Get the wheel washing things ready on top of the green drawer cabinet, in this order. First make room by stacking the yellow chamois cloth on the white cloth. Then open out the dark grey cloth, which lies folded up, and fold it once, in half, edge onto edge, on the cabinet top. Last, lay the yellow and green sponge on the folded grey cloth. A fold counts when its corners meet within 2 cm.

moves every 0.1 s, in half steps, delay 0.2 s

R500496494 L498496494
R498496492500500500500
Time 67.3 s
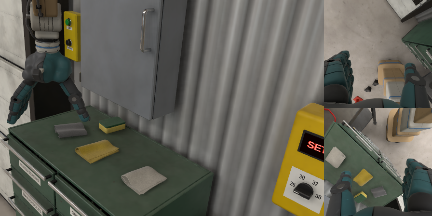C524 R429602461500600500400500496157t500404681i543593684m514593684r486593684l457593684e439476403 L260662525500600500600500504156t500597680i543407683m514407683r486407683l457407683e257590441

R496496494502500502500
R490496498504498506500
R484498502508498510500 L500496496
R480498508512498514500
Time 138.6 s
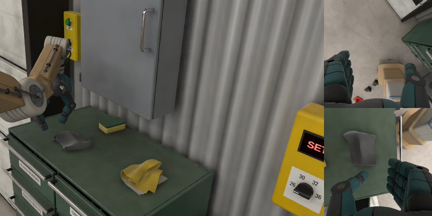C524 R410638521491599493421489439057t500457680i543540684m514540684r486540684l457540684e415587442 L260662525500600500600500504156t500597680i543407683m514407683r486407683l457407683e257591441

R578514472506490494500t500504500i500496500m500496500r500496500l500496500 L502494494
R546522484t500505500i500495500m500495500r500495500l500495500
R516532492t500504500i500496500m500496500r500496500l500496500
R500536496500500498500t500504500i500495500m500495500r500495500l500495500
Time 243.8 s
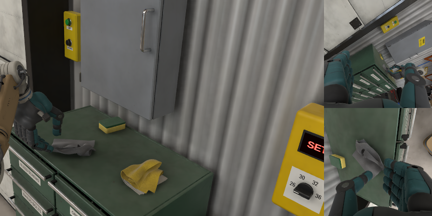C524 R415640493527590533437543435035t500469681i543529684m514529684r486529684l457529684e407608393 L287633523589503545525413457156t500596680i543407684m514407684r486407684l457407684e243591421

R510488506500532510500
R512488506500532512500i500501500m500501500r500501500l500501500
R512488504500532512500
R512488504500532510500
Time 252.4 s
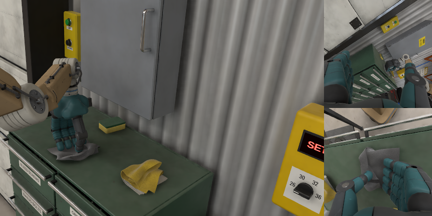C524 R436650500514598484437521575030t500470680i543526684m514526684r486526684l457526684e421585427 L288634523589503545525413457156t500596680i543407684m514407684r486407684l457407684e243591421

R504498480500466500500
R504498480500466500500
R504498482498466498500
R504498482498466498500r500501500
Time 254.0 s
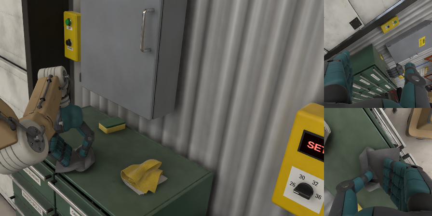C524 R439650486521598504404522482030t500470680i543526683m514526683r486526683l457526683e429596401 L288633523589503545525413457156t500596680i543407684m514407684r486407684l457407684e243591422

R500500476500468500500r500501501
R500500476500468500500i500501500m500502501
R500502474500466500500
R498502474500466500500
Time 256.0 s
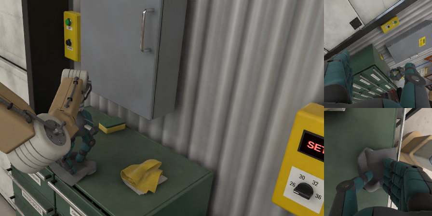C524 R440650476496600494432493427031t500470680i543527684m514527684r486527684l457527684e442589396 L288634523589503546525413457156t500596680i543407684m514407684r486407684l457407684e243591421

hold
hold
R494498494
R486498484
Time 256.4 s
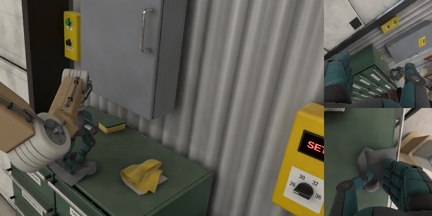C524 R440650475496600495432493427031t500470680i543527684m514527684r486527684l457527684e442589395 L288633523589503545525413457156t500596680i543407684m514407684r486407684l457407684e243591422

R480498478
R478496474
R476496476500500502500
R478496476
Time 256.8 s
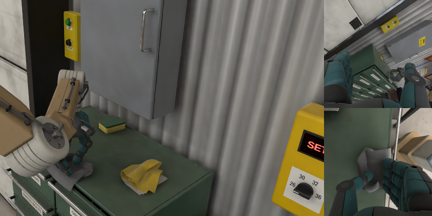C524 R437650473496600495432494427031t500470680i543527684m514527684r486527684l457527684e442590393 L288633523589503545525413457156t500596680i543407684m514407684r486407684l457407684e243591422

R478498476
R478498478
R482498482
hold
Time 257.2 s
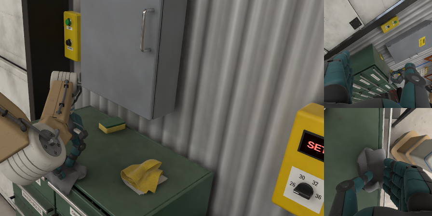C524 R432650468495600495432493427031t500470680i543527684m514527684r486527684l457527684e442592389 L288633523589503545525413457156t500596680i543407684m514407684r486407684l457407684e243591422

hold
hold
Rt500501500
hold
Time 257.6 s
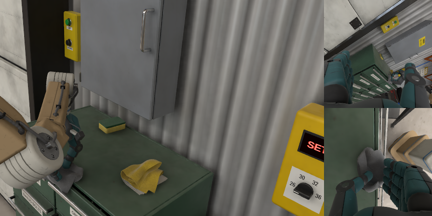C524 R431650466495600495432493427031t500470680i543527684m514527684r486527684l457527684e441593387 L288633523589503545525413457156t500596680i543407684m514407684r486407684l457407684e243591422

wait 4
R506498506
R518498518t500499500
R526498526
R528498528
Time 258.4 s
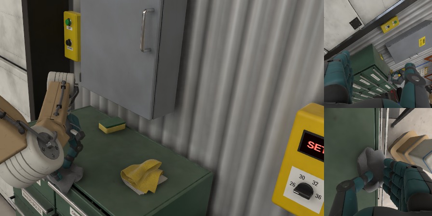C524 R432651467495600495432493427030t500472680i543527684m514527684r486527684l457527684e441592388 L288633523589503545525413457156t500596680i543407684m514407684r486407684l457407684e243591422

R518498534
R506500544
R496500552
R496500554t500497501
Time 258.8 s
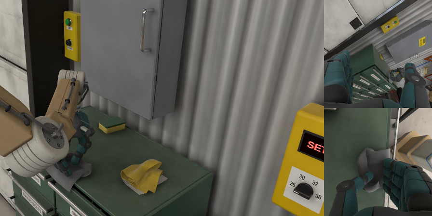C524 R437651475495600494432492427029t500472680i543527684m514527684r486527684l457527684e441590397 L288633523589503546525413457156t500596680i543407684m514407684r486407684l457407684e243591422

R496500552
R496500552t500496502
R488500544
R478498532
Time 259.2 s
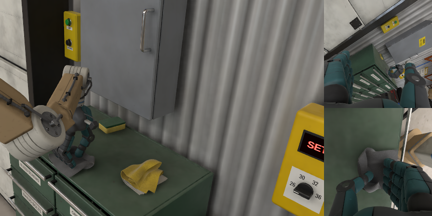C524 R437651486495600494432492427029t500472680i543527684m514527684r486527684l457527684e437589406 L288634523589503546525413457156t500596680i543407684m514407684r486407684l457407684e243591422

R470498524t500496501
R468500522
R466498522
R468498522
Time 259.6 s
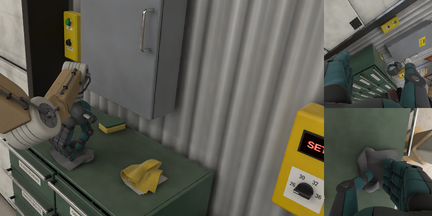C524 R434650494495600495432493427031t500470681i543527684m514527684r486527684l457527684e432588414 L288634523589503546525413457156t500596680i543407684m514407684r486407684l457407684e243591421

R476498516
hold
hold
Rt500499500
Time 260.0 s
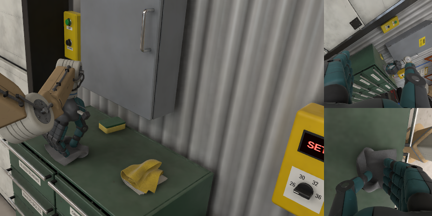C524 R428650500496600495432493427032t500469681i543527684m514527684r486527684l457527684e427588419 L288634524589503545525413457156t500596680i543407684m514407684r486407684l457407684e243591421

R498496496500500500500t500501500
R498484498
R496468498
R498458498
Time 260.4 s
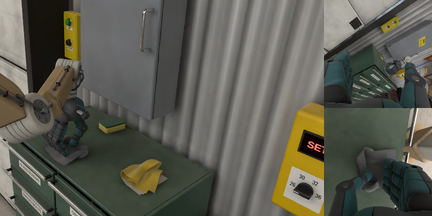C524 R428650499496600495432493427032t500469681i543527684m514527684r486527684l457527684e427588419 L288634523589503545525413457156t500596680i543407684m514407684r486407684l457407684e243591421

R500458496500502500500i500501500m500501500r500501500l500501500
R500462496500512500500
R498468496502524498500
R496474496502530496500t500499500i500501500m500501500r500501500l500501500
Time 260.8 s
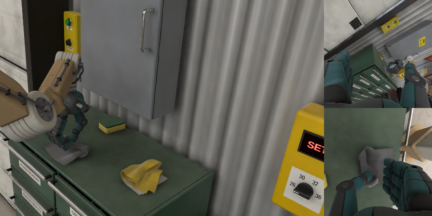C524 R428642500496600495431493428032t500469681i543527684m514527684r486527684l457527684e429586420 L288634523589503545525413457156t500596680i543407684m514407684r486407684l457407684e243591421

R496476496502532496500t500500499
R498476498502532498500t500498500i500502500m500502500r500502500l500502500
R500478498502530498500t500499500i500500499m500500499r500500499l500500499
R500478498500530498500t500497500i500502500m500502500r500502500l500502500
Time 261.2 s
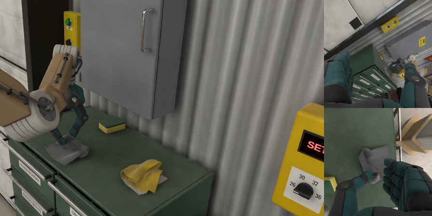C524 R428638499497600497418496443033t500469681i543528684m514528684r486528684l457528684e430586419 L288634523589503545525413457156t500596680i543407684m514407684r486407684l457407684e243591421

R498478496500532498500t500499500i500501500m500501500r500501500l500501500
R498476496502532496500t500497500i500503500m500503500r500503500l500503500
R498476496502530496500
R498482496502520498500
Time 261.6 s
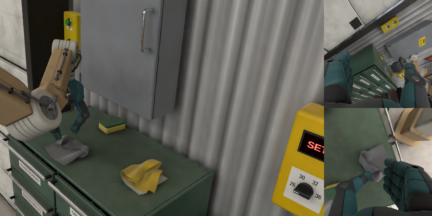C524 R428633499498600499406498467036t500468680i543529684m514529684r486529684l457529684e432585418 L288634524589503545525413457156t500596680i543407684m514407684r486407684l457407684e243591421

R498490498500508500500
R498496496
R498496498500500500500
Rt500499500i500501500m500501500r500501500l500501500
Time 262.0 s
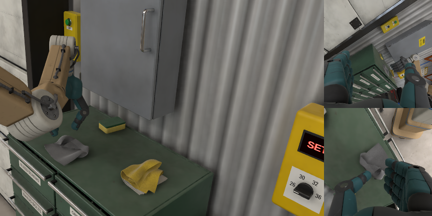C524 R428631499500600500402500479040t500466681i543531683m514531683r486531683l457531683e432585418 L288634523589503545525413457156t500596680i543407684m514407684r486407684l457407684e243591421

R498504498500490500500t500496500i500504500m500504500r500504500l500504500
R498518498500478500500t500499500i500501500m500501500r500501500l500501500
R498526498500472498500t500494500i500505500m500505500r500505500l500505500
R498528498500470498500t500499500i500501500m500501500r500501500l500501500
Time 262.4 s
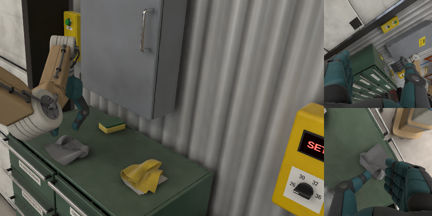C524 R428631500499600500403499477042t500465681i543532684m514532684r486532684l457532684e432585418 L288634523589503545525413457156t500596680i543407684m514407684r486407684l457407684e243591421

R496528500502470500500t500494500i500506500m500506500r500506500l500506500
R498528500502472500500t500491500i500508500m500508500r500508500l500508500
R498526498500478500500t500492500
R496524498
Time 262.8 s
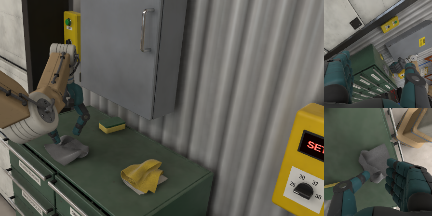C524 R428638500500600500410500456048t500462681i543536684m514536684r486536684l457536684e430587418 L288634524589503545525413457156t500596680i543407684m514407684r486407684l457407684e243591421

R496524498
R498526496502500500500
R498526496
R498526496
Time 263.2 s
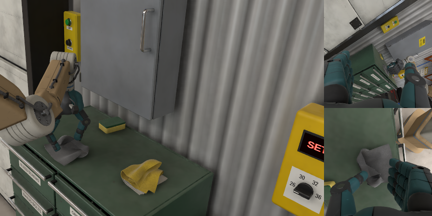C524 R428646500500600499415499447062t500455681i543543684m514543684r486543684l457543684e427589417 L288634523589503545525413457156t500596680i543407684m514407684r486407684l457407684e243591421

R498516498
hold
hold
R498496496t500499500
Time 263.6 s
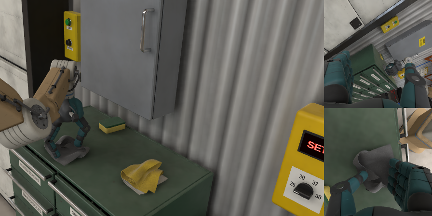C524 R428651500499600500415499447063t500455681i543543684m514543684r486543684l457543684e426590417 L288634523589503545525413457156t500596680i543407684m514407684r486407684l457407684e243591421

hold
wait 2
R500496500
hold
hold
